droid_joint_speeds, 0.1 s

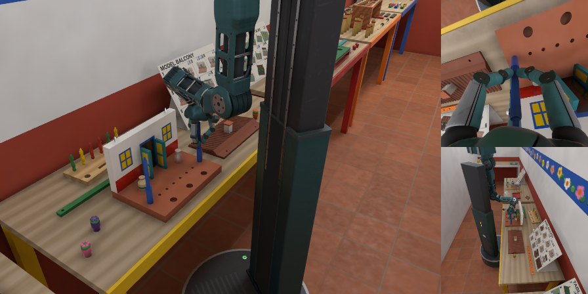R joints 70 -6 99 -36 -111 -67, 102 -236 122, 1 -1 -100, 98 -19 1, 8, tips 0 -11 152, 11 7 152, -11 6 152. Torso joints 842. Base. Camera 424 821 774, -30 -79 -53, -94 35 0

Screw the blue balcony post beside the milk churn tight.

[-0.01, 0.00, 0.00, 0.00, -0.01, 0.01, 0.94, 0.000, -0.016, 0.005, 0.015, 0.005, 0.005, -0.021, 0.016, 0.006, 0.000, 0.000, 0.000, 0.00]
